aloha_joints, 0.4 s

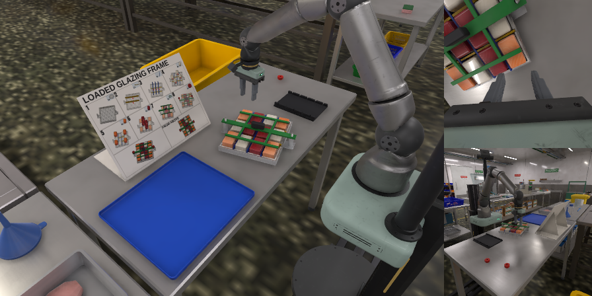R joints 8 33 1 93 -1 54 -91, 585 -67 116, 0 0 -100, 100 -8 0, 46. Torso joints 521. Base. Camera -11 815 749, 49 -58 -65, -77 -63 -1
[0.136, 0.571, 0.023, 1.632, -0.022, 0.943, -1.592, 0.41, 0.521, 0.000, 0.000, 0.000]

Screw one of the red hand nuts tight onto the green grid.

[0.136, 0.574, 0.022, 1.628, -0.021, 0.944, -1.592, 0.41, 0.521, 0.000, -0.033, 0.000]
